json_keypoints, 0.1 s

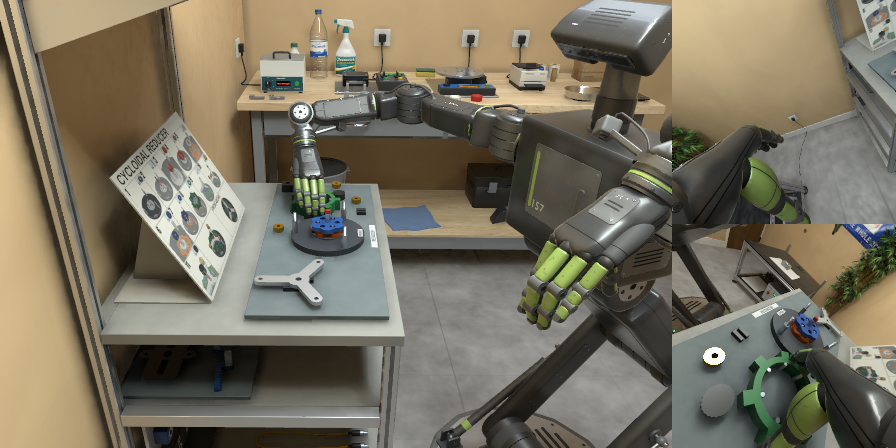R 406 -510 34, -1 -1 -100, 14 99 -1, 96, tips 16 -18 120, 22 111 121, 4 110 124, -13 120 113, -28 103 103. L 350 305 261, -1 0 -100, -100 -1 1, 96, tips 15 12 123, 21 -106 124, 4 -106 125, -13 -107 122, -28 -104 102. Base. Camera 781 691 618, -30 -83 -46, -94 34 1
{"right": {"points": [408.1, -508.4, 154.3, 398.3, -566.9, 35.0, 414.4, -452.1, 33.7], "thumb": [16.4, -18.2, 119.9], "index": [21.6, 111.4, 121.0], "middle": [3.5, 110.1, 124.0], "ring": [-12.9, 119.7, 113.2], "little": [-28.2, 102.8, 102.9]}, "left": {"points": [351.1, 305.4, 381.0, 292.4, 304.7, 261.3, 408.4, 305.8, 260.6], "thumb": [15.1, 12.0, 123.1], "index": [21.1, -105.7, 124.2], "middle": [4.0, -106.2, 125.3], "ring": [-12.5, -106.9, 121.5], "little": [-28.1, -104.4, 102.2]}, "base": [0.0, 0.0, 0.000]}

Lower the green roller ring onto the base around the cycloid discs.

{"right": {"points": [408.0, -505.8, 171.7, 398.5, -564.0, 52.2, 415.1, -449.2, 51.2], "thumb": [15.4, 12.9, 125.6], "index": [20.5, 87.2, 127.0], "middle": [4.6, 94.0, 125.9], "ring": [-11.9, 115.2, 115.1], "little": [-28.2, 102.8, 102.8]}, "left": {"points": [351.5, 304.7, 381.2, 292.7, 303.8, 261.6, 408.7, 304.9, 260.8]}}
